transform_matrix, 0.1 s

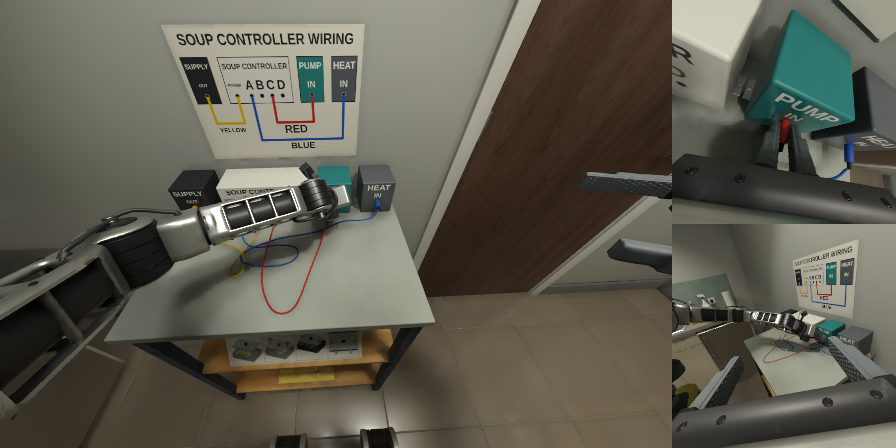R 289 -313 1146, 47 87 -14, 88 -48 3, 110. L 620 -27 894, 70 -22 -68, 2 -94 33, 12. Base. Camera 123 -5 1307, 71 -4 -70, -5 -100 0
right matrix: 0.043 0.879 0.475 0.289 0.135 -0.476 0.869 -0.313 0.990 0.026 -0.139 1.146; gripper: 0.110
left matrix: 0.712 0.021 0.702 0.620 0.244 -0.945 -0.219 -0.027 0.659 0.327 -0.678 0.894; gripper: 0.012
base: 0.000 0.000 0.000

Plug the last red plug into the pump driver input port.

right matrix: 0.043 0.879 0.475 0.288 0.135 -0.476 0.869 -0.312 0.990 0.027 -0.139 1.146
left matrix: 0.712 0.022 0.702 0.617 0.244 -0.945 -0.218 -0.026 0.659 0.327 -0.678 0.894; gripper: 0.025
